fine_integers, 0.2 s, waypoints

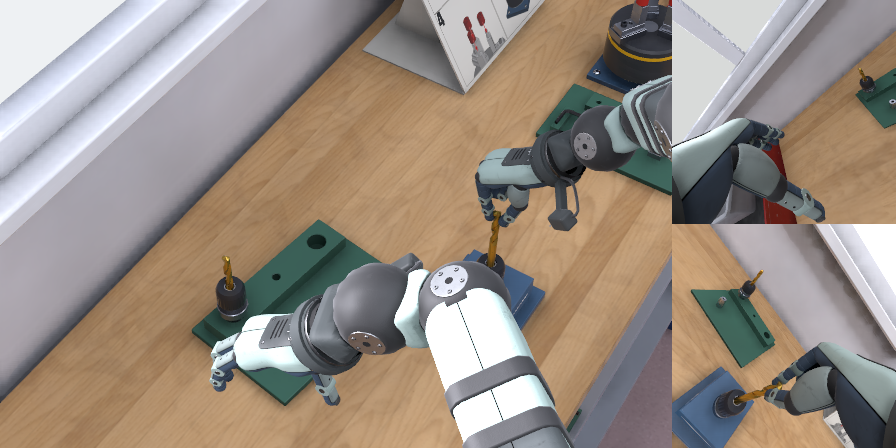R 397 -408 191, 3 0 -100, 98 -17 3, 1, tips 13 29 105, 13 46 106, 6 37 53, -9 36 47. L 509 -18 347, 0 0 -100, -100 0 0, 81, tips 13 10 103, 18 -89 104, 3 -89 105, -11 -90 102. Base. Camera 258 470 1229, 23 -59 -77, -94 -35 -1
39652,-40850,19068,23939,20067,398,57,1300,2871,10483,1338,4637,10631,563,3739,5302,-901,3644,4710,50883,-1814,34681,-22210,22214,43,8060,1259,1028,10332,1776,-8899,10427,335,-8948,10526,-1057,-9014,10208,0,0,0

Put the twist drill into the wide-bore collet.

39685,-40928,18821,23941,20066,402,0,1356,3901,10187,1468,3640,10280,564,3742,5294,-900,3652,4713,50888,-1825,34683,-22207,22212,30,8060,1259,1028,10332,1776,-8899,10427,335,-8948,10526,-1057,-9014,10208,7,-2,0
